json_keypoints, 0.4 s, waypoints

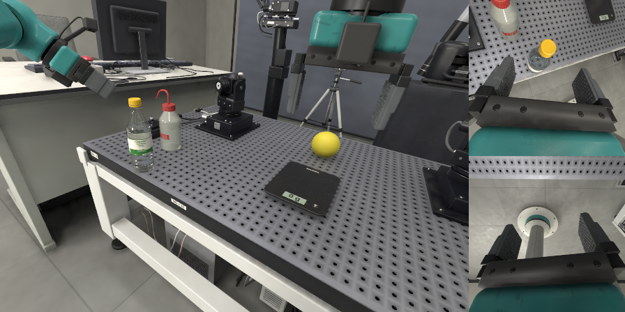R 617 -238 844, 0 0 -100, 0 -100 0, 94. L 697 276 787, 55 -52 -65, -60 -79 13, 94. Camera 307 -220 914, 83 31 -47, 39 -92 8
{"right": {"points": [617.4, -238.0, 964.3, 617.5, -181.0, 844.3, 617.5, -295.0, 844.3]}, "left": {"points": [630.6, 338.2, 865.0, 662.8, 230.6, 794.1, 731.0, 320.8, 779.8]}}

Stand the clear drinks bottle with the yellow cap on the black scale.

{"right": {"points": [617.5, -238.1, 964.3, 617.5, -181.1, 844.3, 617.5, -295.1, 844.3]}, "left": {"points": [647.7, 364.9, 827.9, 670.4, 240.5, 787.1, 761.0, 309.7, 786.0]}}
